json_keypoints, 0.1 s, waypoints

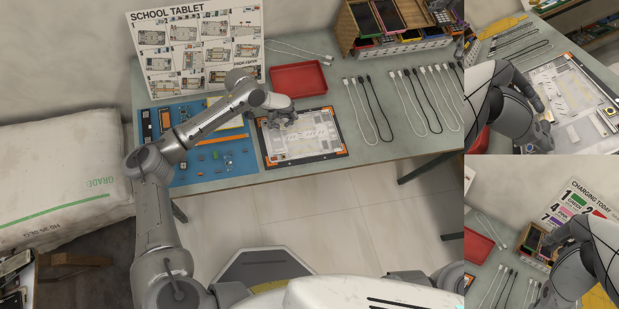R 592 -324 465, 0 0 -100, 100 0 0, 104, tips 9 -10 133, 25 112 135, 7 113 135, -11 113 131. L 599 -48 47, -25 -14 -96, -13 99 -11, 4, tips 17 -36 122, 19 -66 124, 7 -48 70, -11 -46 62. Base. Camera 159 132 956, 36 -1 -93, -6 -100 -1
{"right": {"points": [592.7, -324.4, 585.3, 530.6, -324.3, 465.4, 654.3, -324.4, 465.1], "thumb": [8.8, -9.9, 133.1], "index": [24.9, 112.2, 134.9], "middle": [6.5, 112.7, 135.3], "ring": [-11.4, 113.1, 131.4]}, "left": {"points": [628.8, -30.9, 161.8, 597.3, -35.6, 45.5, 600.3, -59.8, 48.2], "thumb": [17.3, -36.1, 122.2], "index": [18.7, -65.7, 124.1], "middle": [7.2, -48.0, 70.0], "ring": [-11.1, -46.1, 62.0]}, "base": [0.0, 0.0, 0.000]}

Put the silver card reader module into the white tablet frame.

{"right": {"points": [592.2, -323.5, 585.7, 530.3, -323.3, 465.7, 654.0, -323.5, 465.6]}, "left": {"points": [647.9, -100.3, 158.2, 618.4, -109.3, 41.8, 620.9, -128.9, 44.4], "thumb": [18.3, -42.3, 120.2], "index": [19.6, -59.8, 121.3], "middle": [7.1, -48.1, 70.6], "ring": [-11.1, -46.1, 61.7]}, "base": [-0.1, -0.5, 0.000]}
